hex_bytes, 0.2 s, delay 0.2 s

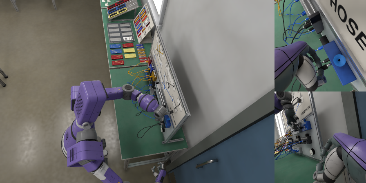R 268 1456 237, -26 50 82, 72 -47 51, 12, tips 18 28 106, 18 66 108, 6 43 74, -10 40 66. L 300 1325 522, 26 84 -47, 17 -52 -83, 0, tips 19 -35 107, 20 -55 108, 7 -45 63, -10 -43 55. Base. Camera 1576, 7 85 52, 100 -8 0

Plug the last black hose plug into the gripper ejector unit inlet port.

800800800800800800E018008008008008008008008008008008008008118027F8800800800FFF800800800800800800800800800800800800800800800
